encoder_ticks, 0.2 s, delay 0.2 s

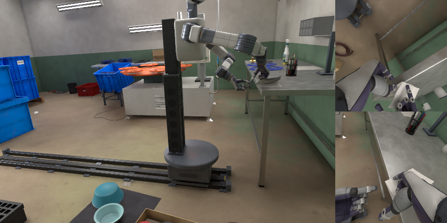R joints 76 23 -97 93 78 -53 28, 487 32 832, -34 -2 -94, 64 73 -25, 73, tips 15 -12 123, 15 108 123, 6 44 74, -10 40 67, -21 39 60. L joints 46 27 -105 118 -14 -93 -76, 439 61 802, 100 0 0, 0 3 100, 2, tips 15 -34 124, 16 -60 126, 6 -44 74, -10 -40 66, -21 -39 59. Torso joints 687. Base. Camera 302 -1618 1146, -27 91 -30, 96 26 -7
2908,2312,948,3101,2936,1448,2370,73,15,-12,123,15,108,123,6,44,74,-10,40,67,-21,39,60,2568,2352,859,3391,1892,991,1181,2,15,-34,124,16,-60,126,6,-44,74,-10,-40,66,-21,-39,59,687,0,0,2048

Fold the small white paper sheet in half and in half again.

2907,2292,961,3053,2961,1439,2333,72,14,-12,123,15,107,124,6,44,75,-10,40,66,-22,39,60,2568,2351,859,3391,1892,991,1181,3,15,-34,124,15,-60,125,6,-43,74,-10,-40,66,-21,-39,59,687,0,0,2048
